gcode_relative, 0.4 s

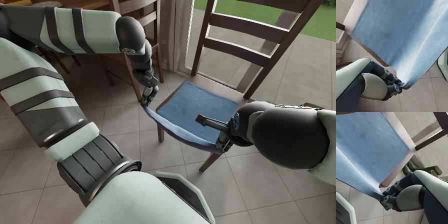R 319 1 669, -32 -1 -95, 95 2 -32, 0, tips 15 32 105, 18 44 106, 3 40 106, -10 38 103. L 310 299 663, -58 7 -81, -81 7 58, 0, tips 11 -34 104, 18 -44 106, 2 -43 107, -11 -38 103. Camera 110 44 1050, 46 34 -82, 59 -81 0

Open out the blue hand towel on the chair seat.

T1 G91 G1 X86.1 Y3.7 Z32.2 A0.4 B-11.1 C0.0 S0.0
T2 G91 G1 X82.8 Y6.1 Z32.5 A-1.7 B-15.3 C1.6 S0.0
